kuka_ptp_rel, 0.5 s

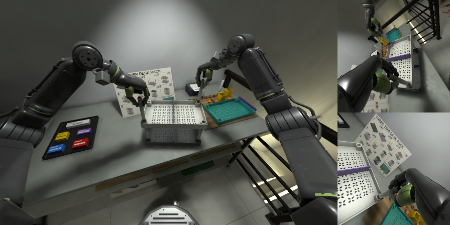R joints 79 28 -43 71 68 -87 -5, 622 -170 305, 0 1 -100, 80 60 1, 8, tips 15 34 124, 24 57 125, 6 59 125, -10 43 56, -22 42 51. L joints 78 41 -49 103 90 -86 -4, 473 119 305, 0 -1 -100, -47 88 -1, 8, tips 14 -36 124, 24 -57 124, 6 -60 125, -10 -43 56, -22 -42 51. Torso joints 381. Base. Head 0 43. Camera 106 0 595, 73 0 -68, 0 -100 0

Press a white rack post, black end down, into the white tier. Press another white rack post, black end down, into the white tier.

R: GRIP(19.8)
R: SET_thumb({thumb_x -1.1, thumb_y -18.9, thumb_z 3.1})
R: SET_index({index_x 1.3, index_y 12.6, index_z 1.6})
R: SET_middle({middle_x 0.1, middle_y 14.9, middle_z 2.9})
R: SET_ring({ring_x 0.1, ring_y 0.1, ring_z 0.9})
L: PTP_REL {A1 0.00, A2 -0.02, A3 0.01, A4 -0.07, A5 0.00, A6 -0.01, A7 -0.05}
L: GRIP(19.5)
L: SET_thumb({thumb_x -1.9, thumb_y 24.1, thumb_z 5.2})
L: SET_index({index_x 1.8, index_y -14.0, index_z 2.5})
L: SET_middle({middle_x 0.1, middle_y -16.3, middle_z 3.1})
L: SET_ring({ring_x 0.1, ring_y 0.6, ring_z 1.2})
